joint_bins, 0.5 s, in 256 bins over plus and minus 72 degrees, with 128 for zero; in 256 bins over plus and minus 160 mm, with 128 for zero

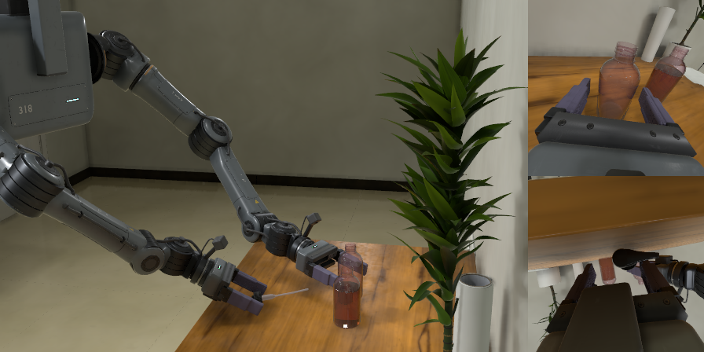R joints 60 6 -121 68 19 -39 -88, 586 95 29, 78 41 -47, -46 89 0, 80. L joints 45 26 -92 43 36 -6 -101, 733 252 54, 97 -16 -17, -17 -99 0, 87. Torso joints 439. Base. Camera 1307 -965 676, -53 80 -28, 84 54 -3

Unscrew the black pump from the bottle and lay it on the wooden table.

140 143 139 163 107 113 131 255 133 163 121 189 120 102 119 255 128 128 128 128
